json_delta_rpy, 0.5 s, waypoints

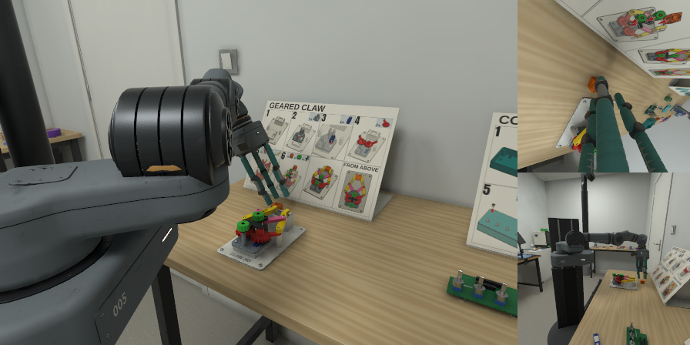R 292 521 52, 43 -20 -88, 70 69 19, 42. Base. Camera 324 -262 399, -9 94 -34, 100 8 -4

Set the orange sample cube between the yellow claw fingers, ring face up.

{"arm": {"position": {"x": 2.0, "y": 0.2, "z": 0.0}, "rotation": {"roll": 11.9, "pitch": 24.3, "yaw": 9.6}}, "base": {"forward": -0.1, "left": 0.0, "turn_left": 0.0}}
